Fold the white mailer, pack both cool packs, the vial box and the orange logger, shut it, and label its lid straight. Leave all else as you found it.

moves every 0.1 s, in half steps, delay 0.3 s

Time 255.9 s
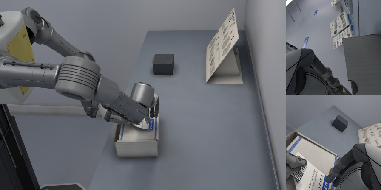C533 R489713531501600506522493597012t516536635i525564635m507565635r489565631e449611445 L469716531594533487503531595000t518453633i526445636m506452634r489449631e405705646

R498520498 L500500500t497481492
R498516500 Lt497481492
Lt497481491
Lt497478489i494522489m500501499
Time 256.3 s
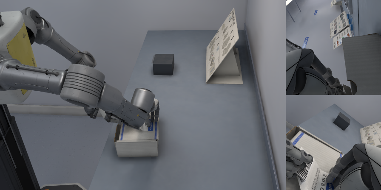C533 R490719531501600507522493597012t516536635i525564635m507565635r489565631e449616445 L469716530594533487503531595000t518453633i526445636m506452634r489449631e405705646

Lt498475487i493524488m500502499
Lt498473486i493525487m500503499
Rt500499500 Lt498479490i495520491m500502499
L498496498t499493497i498507497m500501499
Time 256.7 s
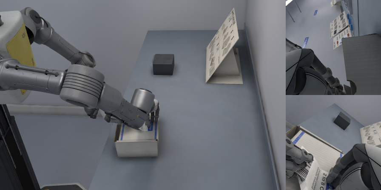C533 R489719531502600506522493597012t516537634i525564635m507565635r489565631e450617445 L469716530594533487503531595000t518452633i525445636m506452634r489449631e405705646

L498496496t500501500i500499500m500499500
L494494492r500499500
L490494490t500501500m500498500r500498500
L486494490t500501500i499500500r500498500
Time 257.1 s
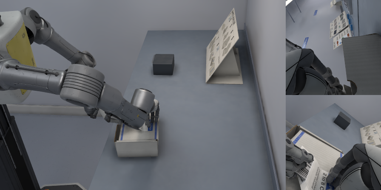C533 R489719531501600506522494597011t516537634i525564635m507565635r489565631e450617445 L469716530594533487503531595000t518453633i526444636m506452634r489449631e406705646

L478494492t500502499i499498499m500495500r500496500
R498512500t500504499i500497499 L470494495t499506500i499492500m500488501r500492500
Rt500505499m500499500 L464494499t498511500i500490500m500478503r500491499
Rt500503499i500497499 L460494501t498512499i500491500m500481501r500488500
